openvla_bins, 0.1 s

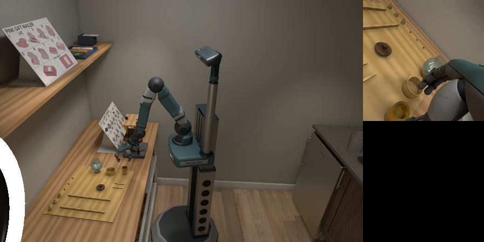R -397 269 1854, -4 88 47, -100 -1 -8, 54, tips 15 12 124, 23 82 126, 6 81 125. Base. Camera 1252, 4 -88 -47

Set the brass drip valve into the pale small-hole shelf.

128 134 131 128 128 128 144 128 128 128 128 128 128 128 128 128 128 128 128
